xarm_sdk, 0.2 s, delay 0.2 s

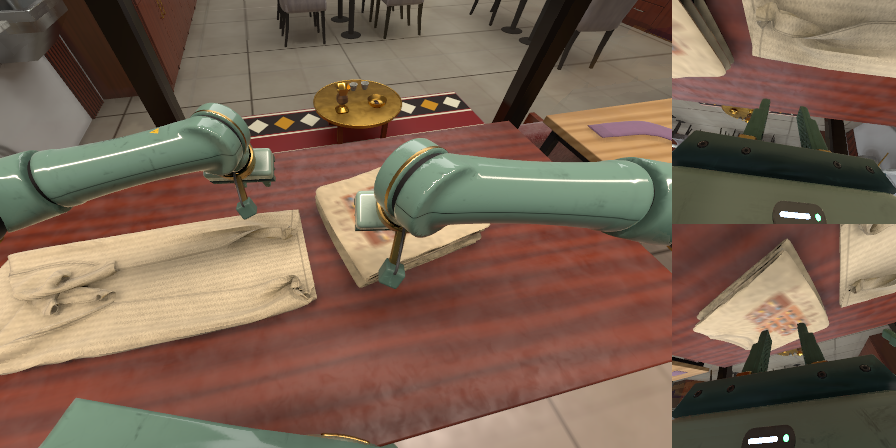R 447 -29 185, 49 8 -87, -16 99 0, 37. L 548 236 149, 51 10 -85, -20 98 0, 39. Base. Head 8 52. Camera 145 10 556, 61 9 -79, 14 -99 0
right.set_servo_cartesian([446.5, -29.3, 185.3, -179.8, 29.6, -170.7])
right.set_gripper_position(289)
left.set_servo_cartesian([547.8, 236.0, 149.4, -179.9, 31.5, -168.5])
left.set_gripper_position(300)
base.move(0.0, 0.0, 0.0)
head.move(7.9, 52.0)

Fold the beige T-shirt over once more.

right.set_servo_cartesian([409.9, 39.1, 147.6, -180.2, 29.0, -166.3])
left.set_servo_cartesian([555.2, 221.8, 113.6, -180.0, 30.5, -165.2])
head.move(7.8, 52.0)
